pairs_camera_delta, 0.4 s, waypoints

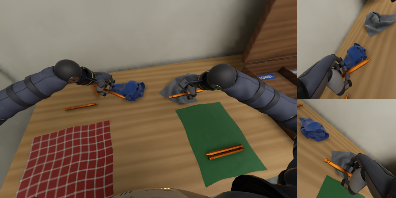R 174 -22 563, 1 62 79, -19 -77 61, 2, tips 18 34 106, 18 57 108, 7 44 64, -10 42 58, -22 41 52. L -191 -35 585, 0 61 79, -41 72 -56, 1, tips 19 -34 106, 19 -57 107, 6 -44 64, -10 -42 57, -22 -41 52. Base. Head -5 52. Camera 549, 0 -61 -79

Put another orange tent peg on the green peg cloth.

R: position x=+1 y=+0 z=+0 grip=-2 thumb thumb_x=+0 thumb_y=+4 thumb_z=-2 index index_x=+1 index_y=-4 index_z=-2 middle middle_x=+0 middle_y=+0 middle_z=+0 ring ring_x=+0 ring_y=+0 ring_z=+0 little little_x=+0 little_y=+0 little_z=+0 | L: position x=+0 y=+0 z=+0 grip=-1 thumb thumb_x=+0 thumb_y=-3 thumb_z=-1 index index_x=+0 index_y=+3 index_z=-2 middle middle_x=+0 middle_y=+0 middle_z=+0 ring ring_x=+0 ring_y=+1 ring_z=+0 little little_x=+0 little_y=+0 little_z=+0 | base forward=+0 left=+0 turn_left=-13.8
